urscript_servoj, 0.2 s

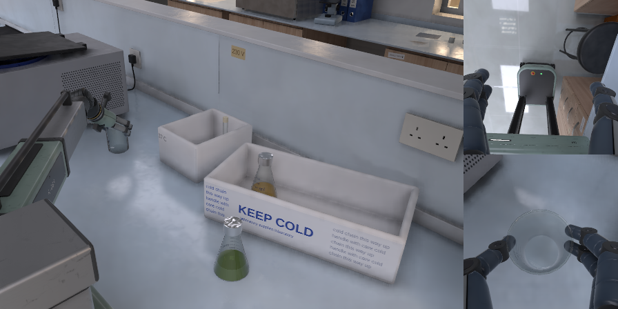R joints 37 88 230 -21 -46 120, 660 -714 95, 38 -61 -69, -85 -53 0, 64, tips 0 -42 145, 12 39 146, -12 39 146. L joints -21 116 180 0 -115 111, 558 -25 304, 1 0 -100, 0 -100 0, 126, tips 0 75 145, 12 -74 147, -12 -74 147. Torso joints 670. Camera -532 -91 718, 62 -62 -48, -69 -72 2
servoj([0.6514, 1.5334, 0.230, -0.3660, -0.7961, 2.0859]) # right
rq_move(126) # right
set_thumb([0.000, -0.042, 0.145]) # right
set_index([0.012, 0.039, 0.146]) # right
set_middle([-0.012, 0.039, 0.146]) # right
servoj([-0.3650, 2.0164, 0.180, -0.0018, -2.0102, 1.9343]) # left
rq_move(0) # left
set_thumb([0.000, 0.075, 0.145]) # left
set_index([0.012, -0.074, 0.147]) # left
set_middle([-0.012, -0.074, 0.147]) # left
set_torso([0.670])

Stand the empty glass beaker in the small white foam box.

servoj([0.6521, 1.5767, 0.231, -0.3520, -0.8358, 2.0643]) # right
rq_move(156) # right
set_thumb([0.000, -0.024, 0.142]) # right
set_index([0.012, 0.025, 0.145]) # right
set_middle([-0.012, 0.024, 0.144]) # right
